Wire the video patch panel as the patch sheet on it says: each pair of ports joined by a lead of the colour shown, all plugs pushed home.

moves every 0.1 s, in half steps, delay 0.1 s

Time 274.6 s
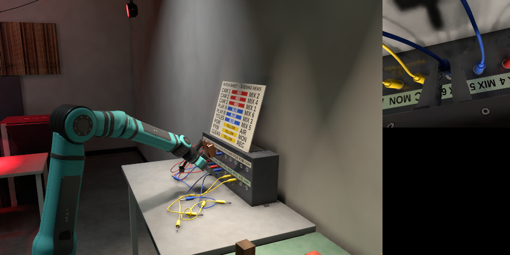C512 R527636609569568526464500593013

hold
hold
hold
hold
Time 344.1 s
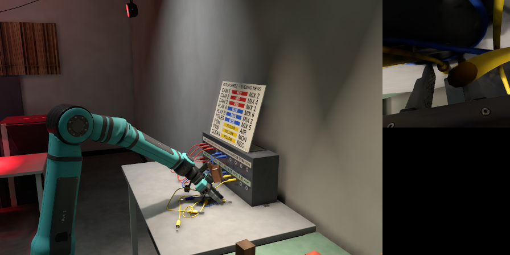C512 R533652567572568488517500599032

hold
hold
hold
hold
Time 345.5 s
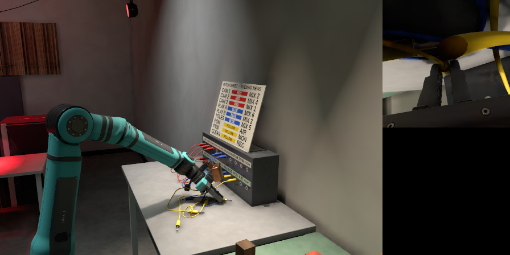C512 R533651567572568488517500599013

R500434502500478500500
R503430504500464500500
R505438507500450500500
R507448512502440500500
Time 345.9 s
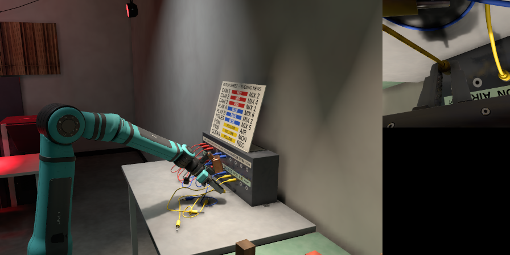C512 R533640567573568498503501600013

R514464514502442500500
R521476514502450498500
R528492514502464498500
R531504515502478499500
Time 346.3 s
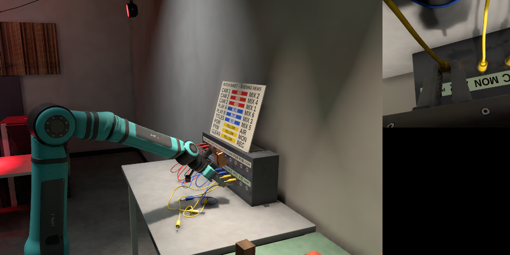C512 R535635570570569519474500596013

R528510511
R521510507
R512504502
hold
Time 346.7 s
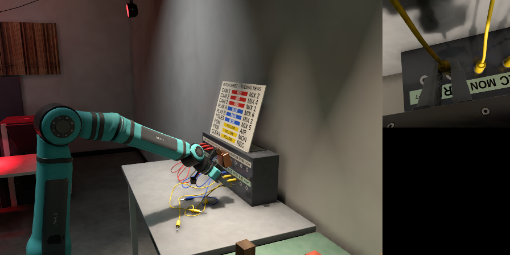C512 R541636572568568526465500593013

hold
hold
hold
R504498500501500492500
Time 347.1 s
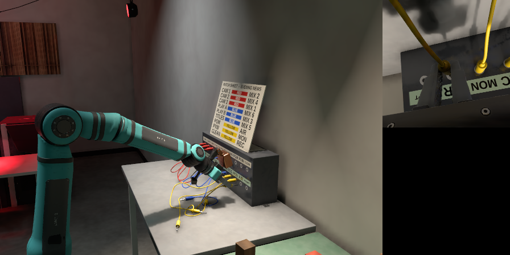C512 R541637572568568526465500594013

R509500504503498486500
R513500505503498486500
R515500506
R519496505
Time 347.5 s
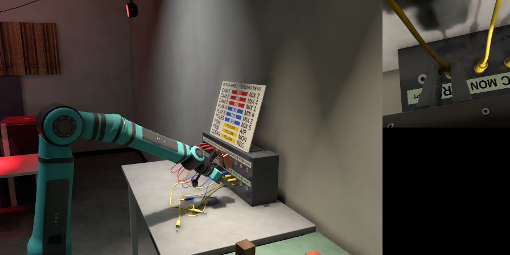C512 R543637573572563527464501593013

R523496507
R529496509
R532496510
R534496513
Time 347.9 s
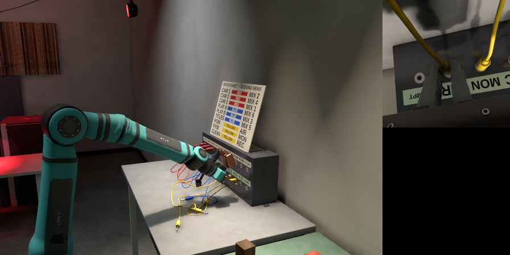C512 R547637574573563528464501593013

R534498513
R526498510
R524498509
hold
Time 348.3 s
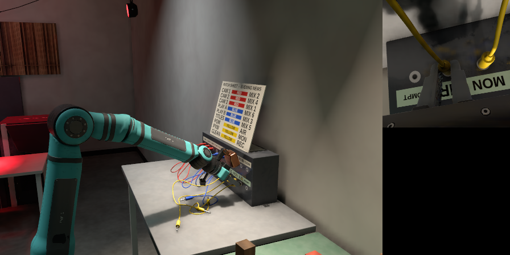C512 R552637576572563527464501593013

hold
R502498501
R496498499
hold
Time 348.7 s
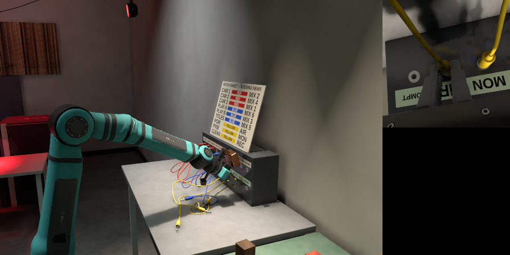C512 R552637576572563527464501593013

hold
R496498499
hold
hold
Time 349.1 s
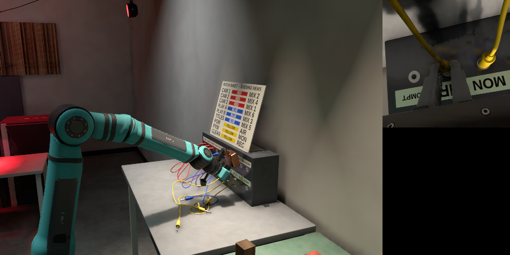C512 R552637576573563527464501593013

hold
R496498499502500501510
hold
R498496499500500500510
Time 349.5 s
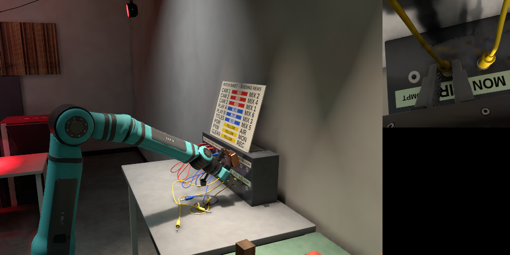C512 R552637576573563528464501593023

R499494497
R497492497500500500504
R487486495
R476476491499498502505
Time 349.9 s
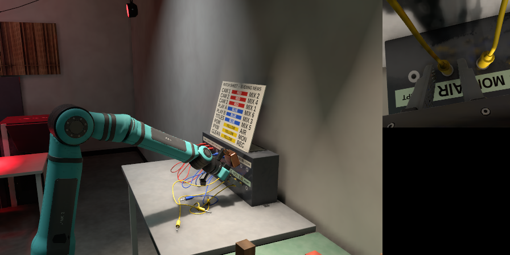C512 R551637576573563528464501593031

R461468489498490506500
R448464491495482513512
R441472496492474520500
R440482502486466527500
